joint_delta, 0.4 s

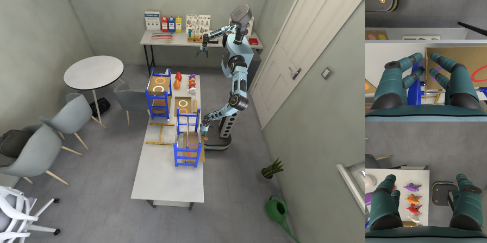R joints 87 119 -113 115 -110 62 2, 252 -559 276, 8 -15 -99, -100 0 -8, 112, tips 19 -66 131, 19 66 131, -19 66 131, -19 -66 131. L joints 9 78 -69 98 41 -29 -44, 289 442 76, 19 5 -98, 1 100 6, 14, tips 18 15 131, 19 -15 131, -19 -15 131, -19 15 131. Torso joints 936. Base. Camera 453 1212 1262, 1 -60 -80, -100 -3 1

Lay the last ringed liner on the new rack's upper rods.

L427551492554362544647501t500500500i500499500m500499500r500500500 B500500500
